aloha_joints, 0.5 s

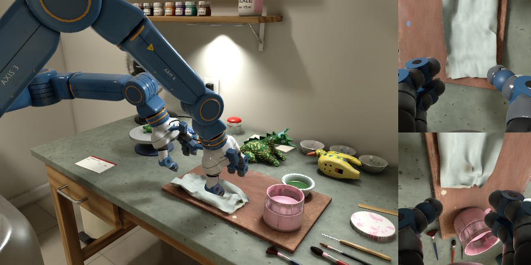R joints 1 31 -28 101 -1 22 -22, 525 -383 109, 35 -8 -93, 94 -2 35, 50, tips 0 -36 116, 15 36 117, -15 36 117. L joints 0 86 71 75 -96 67 77, 546 -212 109, 27 -36 -89, -96 -8 -26, 50, tips 0 37 116, 15 -35 117, -15 -35 118. Torso joints 135. Camera -23 -741 491, 72 59 -37, 63 -78 -1
[0.005, 1.494, 1.233, 1.309, -1.682, 1.167, 1.340, 0.44, 0.000, 0.037, 0.116, 0.015, -0.035, 0.117, -0.015, -0.035, 0.118, 0.009, 0.541, -0.481, 1.767, -0.022, 0.379, -0.381, 0.43, 0.000, -0.036, 0.116, 0.015, 0.036, 0.117, -0.015, 0.036, 0.117, 0.135]

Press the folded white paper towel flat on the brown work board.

[0.031, 1.512, 1.192, 1.363, -1.728, 1.113, 1.351, 0.22, 0.000, 0.023, 0.116, 0.015, -0.024, 0.117, -0.015, -0.022, 0.117, 0.007, 0.639, -0.495, 1.676, -0.001, 0.469, -0.319, 0.21, 0.000, -0.021, 0.114, 0.015, 0.022, 0.116, -0.015, 0.022, 0.116, 0.135]
